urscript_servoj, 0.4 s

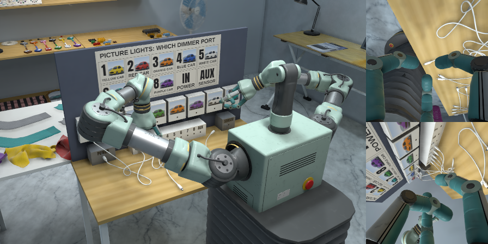R joints 101 65 -87 125 -106 51 62, 505 -160 251, 53 63 -56, -84 33 -43, 34, tips 0 28 103, 20 12 146, -20 12 146. L joints 132 54 -118 117 -99 105 28, 405 282 209, 0 1 -100, 100 9 0, 28, tips 0 22 132, 19 -11 133, -19 -11 132. Torso joints 280. Base. Camera -659 754 924, 76 -46 -47, -51 -86 0
servoj([1.7617, 1.1362, -1.5148, 2.1897, -1.8485, 0.8821, 1.0798]) # right
rq_move(194) # right
set_thumb([0.000, 0.028, 0.103]) # right
set_index([0.020, 0.012, 0.146]) # right
set_middle([-0.020, 0.012, 0.146]) # right
servoj([2.3063, 0.9428, -2.0623, 2.0451, -1.7268, 1.8260, 0.4967]) # left
rq_move(204) # left
set_thumb([0.000, 0.022, 0.132]) # left
set_index([0.019, -0.011, 0.133]) # left
set_middle([-0.019, -0.011, 0.132]) # left
set_torso([0.280])
set_base([0.000, 0.000, 0.0000])

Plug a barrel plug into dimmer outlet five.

servoj([1.7631, 1.1304, -1.5155, 2.1895, -1.8532, 0.8842, 1.0852]) # right
set_thumb([0.000, 0.028, 0.102]) # right
set_index([0.019, 0.012, 0.146]) # right
set_middle([-0.019, 0.013, 0.146]) # right
servoj([2.3063, 0.9466, -2.0649, 2.0429, -1.7285, 1.8261, 0.4918]) # left
rq_move(205) # left
set_middle([-0.019, -0.012, 0.133]) # left
set_base([-0.006, -0.108, -0.0002])
